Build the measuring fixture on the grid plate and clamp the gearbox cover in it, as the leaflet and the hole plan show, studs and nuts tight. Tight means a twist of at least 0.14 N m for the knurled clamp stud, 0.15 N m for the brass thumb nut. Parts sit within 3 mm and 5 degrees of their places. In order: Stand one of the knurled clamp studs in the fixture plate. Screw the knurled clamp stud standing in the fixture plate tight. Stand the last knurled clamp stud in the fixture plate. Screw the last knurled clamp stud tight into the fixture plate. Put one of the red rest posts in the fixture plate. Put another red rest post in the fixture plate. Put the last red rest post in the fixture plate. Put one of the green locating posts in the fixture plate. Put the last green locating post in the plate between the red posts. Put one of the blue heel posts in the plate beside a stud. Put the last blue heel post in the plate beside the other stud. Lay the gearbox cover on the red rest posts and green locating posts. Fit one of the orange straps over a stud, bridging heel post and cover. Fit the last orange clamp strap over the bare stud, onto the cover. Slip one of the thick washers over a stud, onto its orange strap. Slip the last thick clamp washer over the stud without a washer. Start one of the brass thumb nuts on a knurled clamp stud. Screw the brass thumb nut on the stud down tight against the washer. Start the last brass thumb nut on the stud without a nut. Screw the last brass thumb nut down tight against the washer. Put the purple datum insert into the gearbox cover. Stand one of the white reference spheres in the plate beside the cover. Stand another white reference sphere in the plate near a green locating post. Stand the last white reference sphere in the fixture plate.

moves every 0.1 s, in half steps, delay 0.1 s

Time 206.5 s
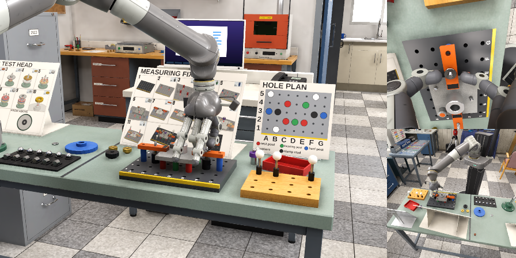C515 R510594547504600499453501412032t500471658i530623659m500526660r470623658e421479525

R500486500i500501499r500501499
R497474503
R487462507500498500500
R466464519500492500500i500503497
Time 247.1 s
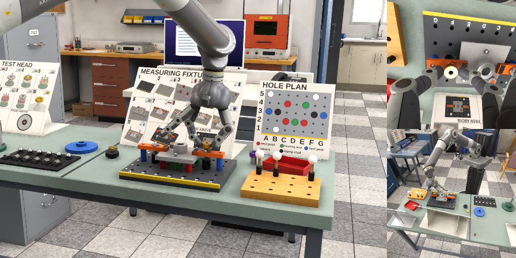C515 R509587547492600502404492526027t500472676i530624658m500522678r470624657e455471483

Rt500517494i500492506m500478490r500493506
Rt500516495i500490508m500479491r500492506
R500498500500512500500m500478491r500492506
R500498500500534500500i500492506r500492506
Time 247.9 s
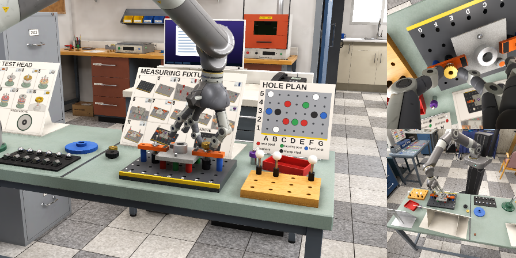C515 R509587547495600507438491578023t500474675i530606671m500521678r470606671e452467484

R499498499500600500500i500494503r500492505
R499498499500602500500i500495503r500494503e467478529
R499498499500602500500i500496502
R497500500500600500500
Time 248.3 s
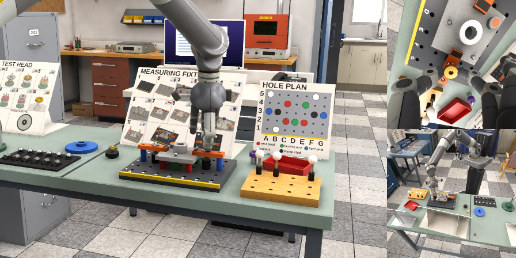C515 R509587547501600508511492599023t500474675i530599675m500521678r470598675e446463490

R497500500500600500500r500497501
R497498500500602500500
R497500500500602500500i500498500
R497500500500602500500
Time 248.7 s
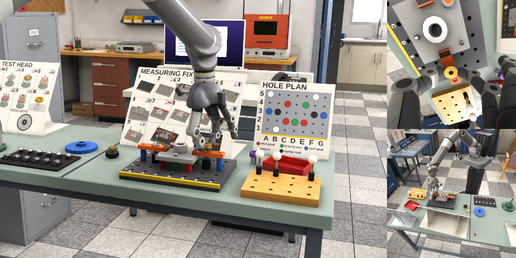C515 R509587547507600506577491563023t500475675i530597676m500521678r470595676e438461498

R499500501500604500500i500498501
R499500501499606499500
R499500501499606499500
R499500501500606500500
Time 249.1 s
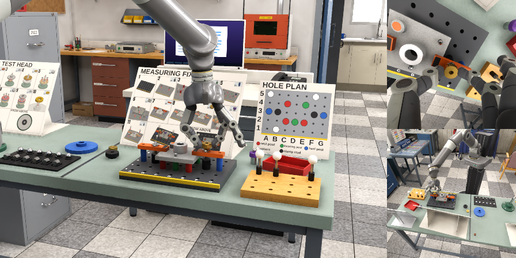C515 R510587548509600499599491487023t500475675i530595676m500521678r470595676e431464508

R500500500500606500500
R501500501500606500500
R501500501500606500500
R500500500500604500500
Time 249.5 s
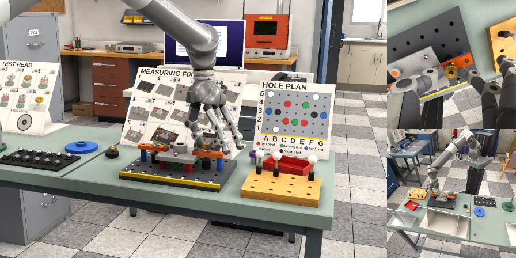C515 R510587547505600493558492419023t500474675i530595677m500521678r470595676e427471517

R500500500500606500500
R501500501500606500500
R501500501499604501500
R501500499500606500500
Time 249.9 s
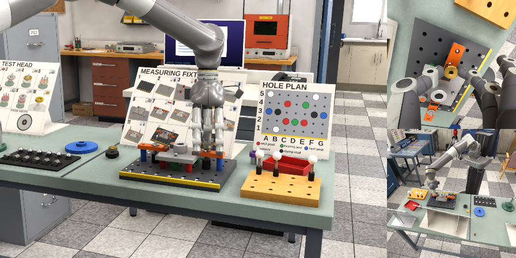C515 R510587547498600492481492402023t500475675i530595677m500521678r470595676e426479522

R501500499499606499500
R501500499500606500500
R501498499500602500500
R500498500500564500500
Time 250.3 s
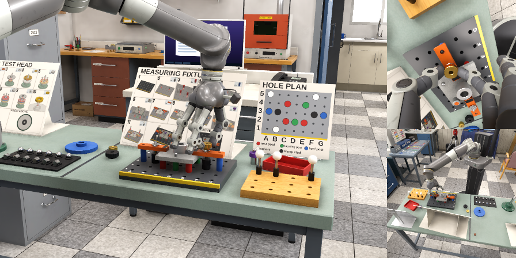C515 R510587547493600496416492446023t500475675i530595677m500521678r470595676e425485525

R500498500500522500500
hold
hold
hold
hold
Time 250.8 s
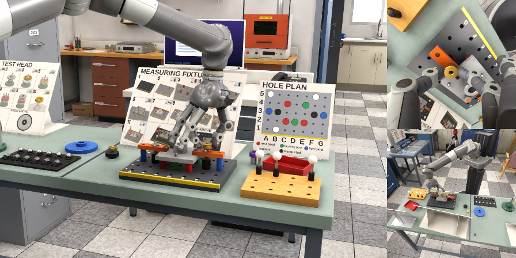C515 R510587547492600496411492455023t500475675i530595677m500521678r470595676e425485525

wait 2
Rt500508498m500487496
R499498499500498500500t500501500m500499500
R499498499500496500500t500499500m500501500
R500498500500492500500t500498500m500502500
R500498500500474500500t500497499m500503499
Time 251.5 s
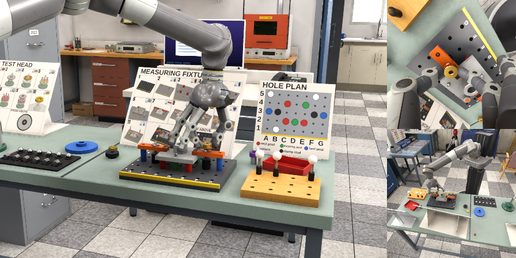C515 R510587547493600496412492453027t500473676i530595677m500523678r470595676e425485525

R500500500500450500500
R499500501500420500500
R500500500500396500500t500500501i500508496m500502500r500508496
R499500499500388500500i500517491r500517491
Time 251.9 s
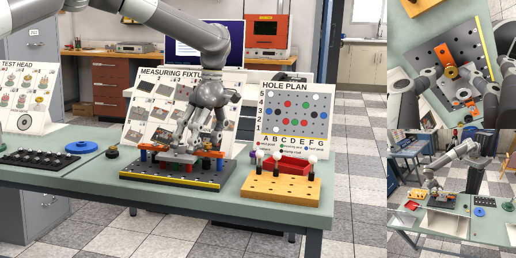C515 R510587547495600493444492417032t500470675i530595676m500525678r470595676e426481523

R499500499500386500500i500519489r500517490
R497500500500386500500i500515490r500516489
R499498501500386500500i500510492r500514489
R499498499500386500500i500510492r500511491
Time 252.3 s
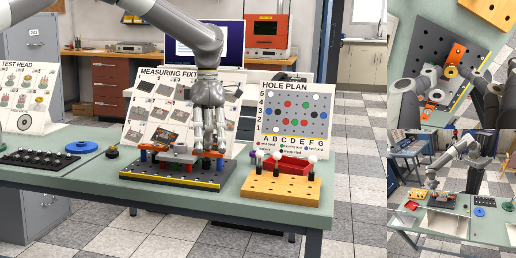C515 R510587547502600492528492404032t500471676i530615665m500527678r470615665e427473518

R500500497500388500500i500508493r500507494
R501500499500388500500r500504497
R500500500500388500500
R499500499500388500500i500503497
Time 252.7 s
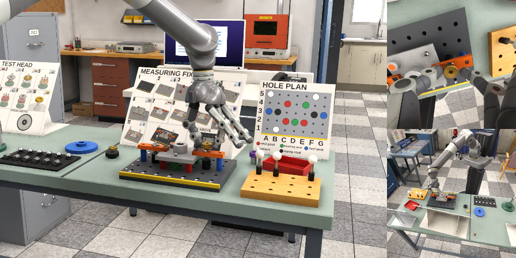C515 R510587547508600496592491461032t500471676i530621661m500527678r470625657e430466510

R500498497500392500500i500503497
R501498499501394501500i500503497
R499500499501396501500
R501500499501398501500i500503497
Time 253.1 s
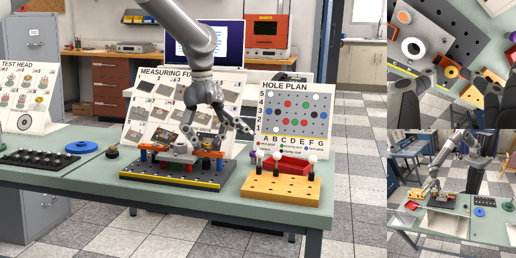C515 R509587548508600503590491542032t500471676i530619662m500527678r470625657e437461500

R501500499500398500500i500506494
R501500499500396500500
R500500500501396501500
R500500500501398501500e530512471
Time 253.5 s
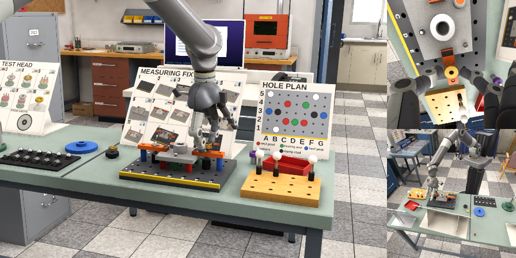C515 R509587547503600508533491594032t500471676i530619662m500527678r470625657e445462490

R501500499500400500500
R501500501500400500500
R500500500500402500500
R500500500500402500500
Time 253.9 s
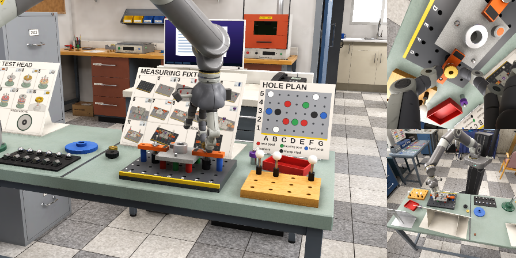C515 R509587547497600508457491590032t500471676i530619662m500527678r470625657e451466485

R501500501500402500500
R500502500499402501500
R501500499500420500500
R500500500500460500500
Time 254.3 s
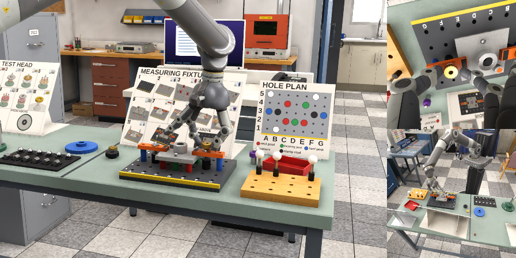C515 R509587547492600503408491537032t500471676i530619662m500527678r470625657e455471483

hold
hold
hold
hold
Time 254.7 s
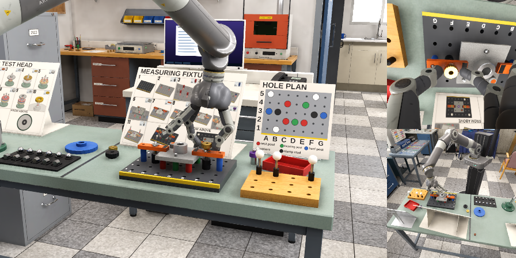C515 R509587547492600502404492528032t500471676i530619662m500527678r470625657e455471483

hold
R499502501
hold
hold
hold
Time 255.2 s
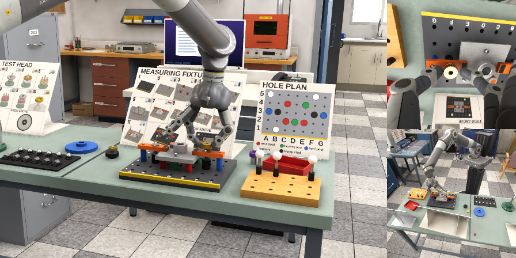C515 R509587547492600502404492528032t500471676i530619662m500527678r470625657e455471483

Rt500506500m500496501
hold
Rt500503499m500495500
Rt500500499m500494499
Rt500505498m500495498
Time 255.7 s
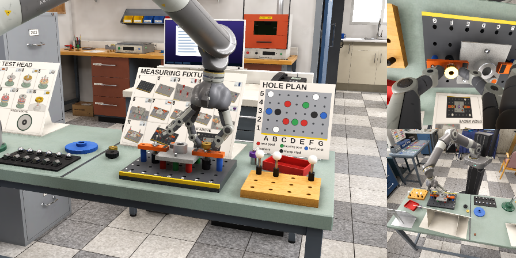C515 R509587547492600502404492528027t500473676i530619662m500523679r470625657e455471483

Rt500511497i500503498m500487496r500495504
Rt500518495i500499501m500480492r500493506
Rt500518494i500495504m500477491r500493506
R499498499500512500500i500491507r500492506
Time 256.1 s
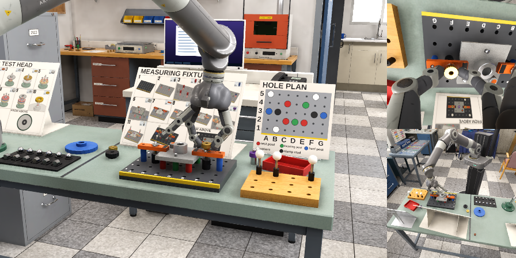C515 R510587547492600502404492528024t500475676i530618663m500522678r470619662e455471483

R499498499500534500500i500492506r500492506
R499498499500560500500i500494504r500492506
R499498499500584500500i500496503r500492505
R497498500500596500500i500496503r500492505
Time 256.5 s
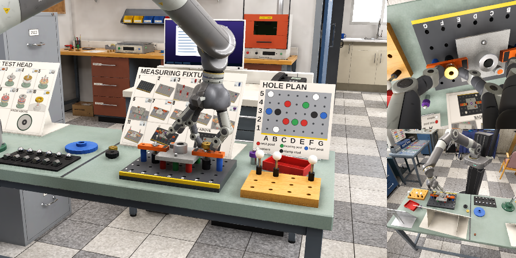C515 R509588547494600505425492566023t500475676i530610669m500522678r470610669e453468484

R497496500500600500500i500496503r500492505
R499496499500600500500i500499501r500492505
R499498499501600499500
R497498500501600499500
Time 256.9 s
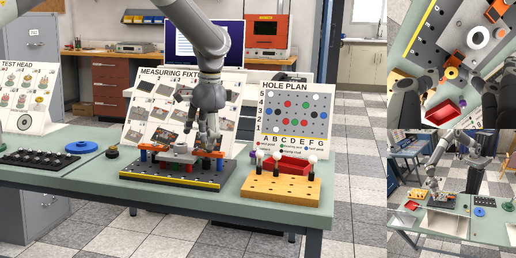C515 R509588547499600509491491599023t500475676i530607671m500522678r470600674e448464488

R497498500500600500500
R497498500500602500500
R497498500500604500500
R497498500500604500500
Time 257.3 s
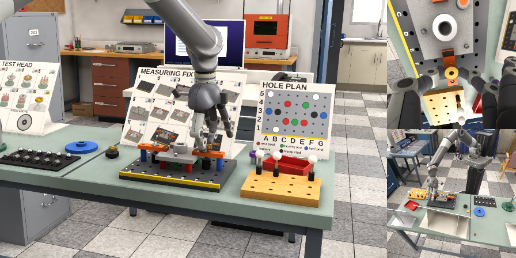C515 R509588547505600507564491577023t500476676i530607671m500522678r470599675e440461496

R499498501500606500500
R499498501499608499500
R500498500499608499500
R500498500500608500500
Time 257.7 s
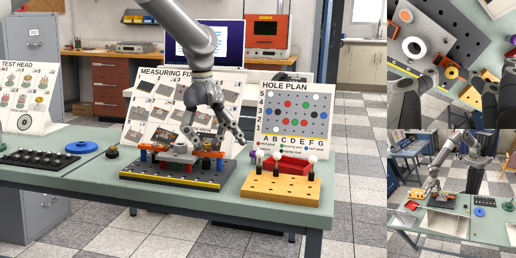C515 R509588548509600501599491505023t500476676i530607671m500522678r470599675e433463506

R500498500500608500500
R500500500500610500500
R500500500499612499500
R500500500499614501500
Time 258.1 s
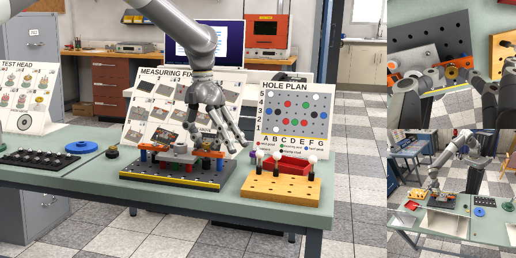C515 R510588548506600494570491429023t500476676i530607671m500522678r470599675e427470515

R500500500500614500500
R499500499500614500500
R500498497500614500500
R500500497500614500500
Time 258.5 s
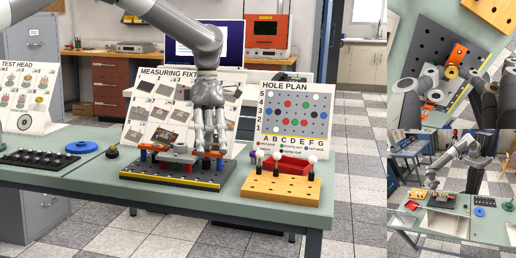C515 R510588547499600492489492401023t500475676i530607671m500522678r470599675e426478522

R500500497500614500500
R500498497500614500500
R499500499499608501500
R499500499500568500500
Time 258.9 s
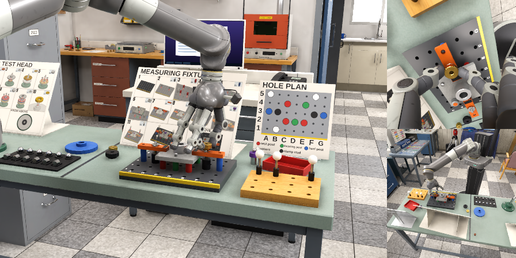C515 R510588547493600495417491444023t500475676i530607671m500522678r470599675e425485525

R499500499500524500500
hold
hold
Rt500513496i500501499m500481493
R497498500500496500500t500505499m500492498
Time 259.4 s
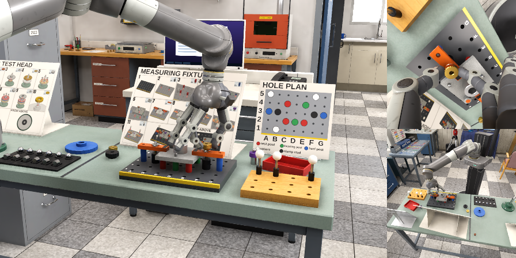C515 R510588547492600496412491454023t500475676i530607671m500522678r470599675e425486525

Rt500499500i500501500m500501500
R497500500500492500500t500498500m500502500
R497500500500472500500t500497500m500503500
R497500500500448500500t500497500m500504500
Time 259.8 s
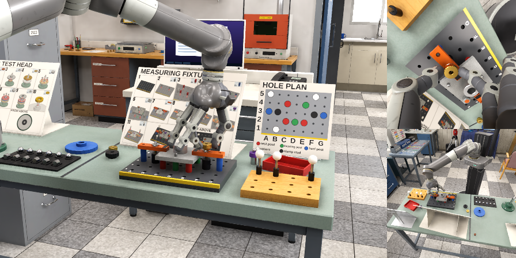C515 R510588547493600496415491449028t500472677i530606672m500524678r470599675e425485525

R500500500500420500500t500498499i500499501
R500498500500398500500
R500498500500388500500t500500499i500506496r500508495e499472487
R500498500500386500500i500509493r500514491
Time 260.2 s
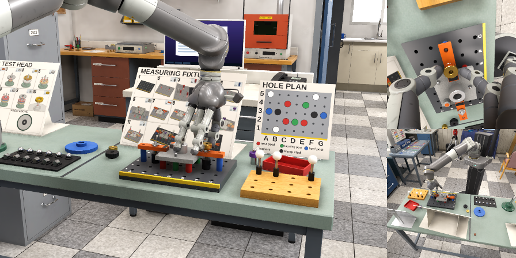C515 R510588547497600492464491407034t500470676i530606672m500527679r470599675e425479523

R499500499500386500500i500507495r500519487
R500498500500386500500i500512490r500515489
R499498499500388500500i500512490r500512491
R499500499500388500500i500509493r500507494
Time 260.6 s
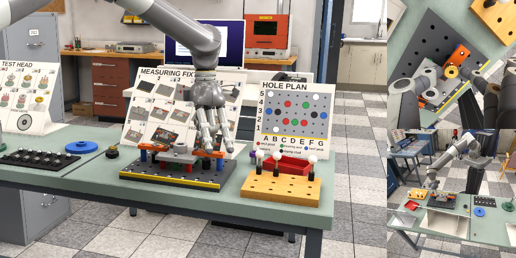C515 R510587547504600492549491413034t500471676i530613666m500527679r470618662e427471517

R499500499500388500500r500504496
R500498500500388500500i500505496r500501499
R501498499500390500500i500505496r500505496
R500498497500392500500i500505496r500505496
